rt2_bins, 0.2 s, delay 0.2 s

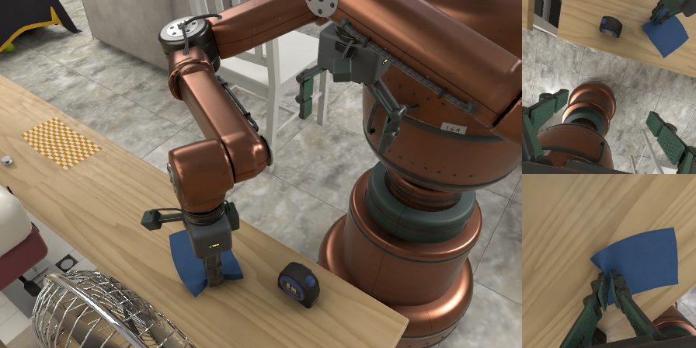R 674 -170 771, -1 -2 -100, -54 -84 2, 8. L 425 -75 984, 0 0 -100, 0 -100 0, 138. Camera 971 173 1466, -56 -43 -71, -61 80 -1

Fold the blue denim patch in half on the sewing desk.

0 128 127 128 128 128 128 245 128 128 128 128 128 128 0
